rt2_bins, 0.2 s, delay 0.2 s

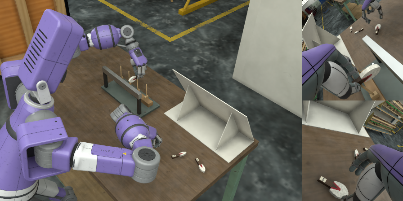R 468 -96 65, 1 0 -100, 90 -44 1, 54, tips 15 12 124, 23 81 125, 6 82 125, -10 40 66. L 587 269 158, 2 -4 -100, -20 98 -4, 4, tips 17 -36 124, 24 -56 125, 8 -54 125, -10 -43 56. Base. Camera 51 -948 1173, 33 67 -67, 90 -44 2

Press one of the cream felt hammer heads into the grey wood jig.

0 128 128 128 128 128 128 113 128 128 128 128 128 128 128 128 128 128 128 128 128 128 127 128 128 128 255 128 128 128 128 128 128 128 128 128 128 128 128 128 128 128
